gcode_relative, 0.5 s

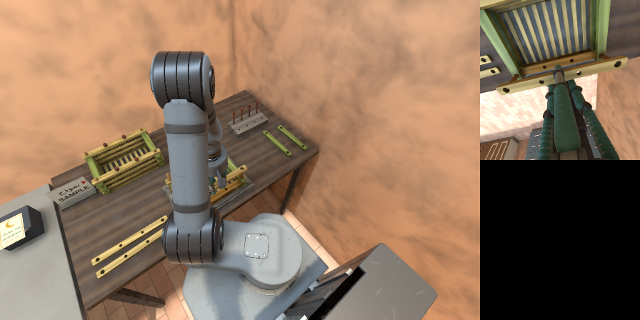R 384 -49 136, 0 0 -100, 50 -86 0, 35. Base. Camera 0 125 859, 48 -35 -80, -59 -80 0

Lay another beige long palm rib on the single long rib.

G91 G1 X-0.2 Y0.2 Z-45.3 A0.0 B0.0 C0.0 S0.2
